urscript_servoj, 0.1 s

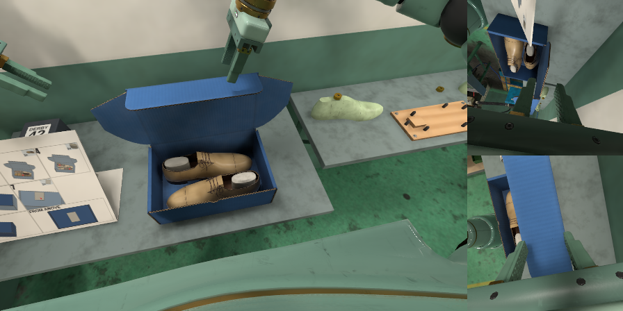R joints 97 31 -91 84 133 -91 -11, 511 -90 374, 1 35 -94, 100 -1 0, 57. L joints 96 51 -97 61 161 -99 -53, 538 318 360, -1 -60 -80, 100 0 -1, 30. Torso joints 496. Base. Head -12 57. Camera 93 -14 670, 53 -11 -84, -20 -98 0
servoj([1.6954, 0.5340, -1.5806, 1.4611, 2.3285, -1.5896, -0.1868]) # right
rq_move(124) # right
servoj([1.6673, 0.8850, -1.7001, 1.0650, 2.8178, -1.7234, -0.9301]) # left
rq_move(185) # left
set_torso([0.496])
set_base([0.000, 0.000, 0.0000])
set_head([-0.2023, 0.9997])

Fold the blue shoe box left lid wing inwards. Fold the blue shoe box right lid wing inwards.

servoj([1.6940, 0.5336, -1.5807, 1.4594, 2.3284, -1.5896, -0.1883]) # right
servoj([1.6658, 0.8853, -1.6993, 1.0654, 2.8164, -1.7219, -0.9320]) # left
set_base([0.000, 0.000, -0.0001])
set_head([-0.2046, 0.9982])
